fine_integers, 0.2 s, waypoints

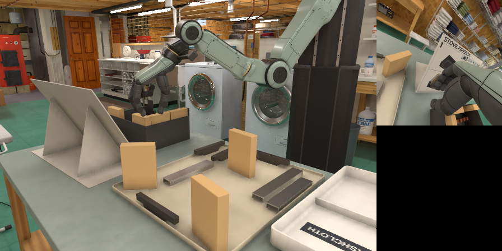R 582 -459 177, -7 -7 -100, 66 -75 0, 35, tips 20 29 149, 31 83 150, 8 84 150, -14 48 80. Base. Camera 1277 37 370, -85 -45 -28, -46 89 -2
58225,-45892,17739,28984,11018,-1357,3531,2002,2879,14866,3083,8281,14958,833,8359,14959,-1358,4820,7959,0,0,0

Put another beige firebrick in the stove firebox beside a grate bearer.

61819,-44355,17927,26828,15064,-1492,3574,1999,2893,14866,3084,8273,14960,831,8365,14956,-1360,4819,7970,26,3,-4
